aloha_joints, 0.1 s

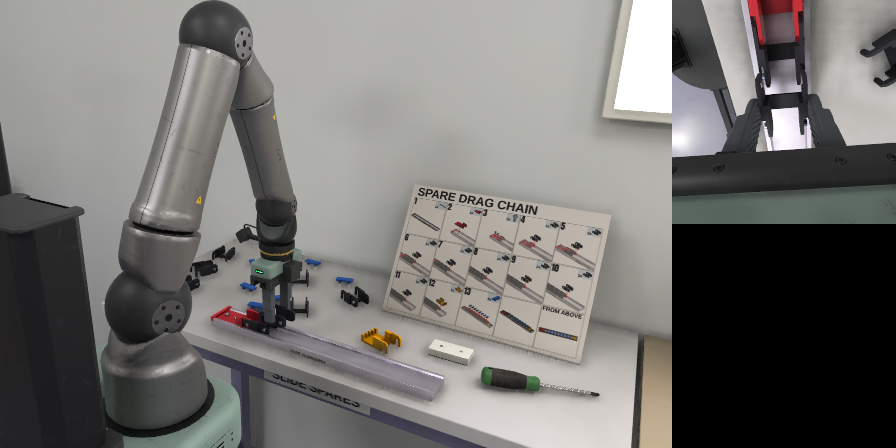R joints 17 16 21 137 -12 29 -75, 377 14 65, 0 0 -100, 100 -3 0, 42. Torso joints 531. Base. Camera -469 -567 603, 83 45 -32, 48 -88 2
[0.291, 0.279, 0.359, 2.390, -0.203, 0.500, -1.309, 0.38, 0.531, 0.000, 0.000, 0.000]

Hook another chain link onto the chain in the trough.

[0.290, 0.281, 0.359, 2.391, -0.204, 0.498, -1.308, 0.29, 0.531, 0.000, 0.000, 0.000]
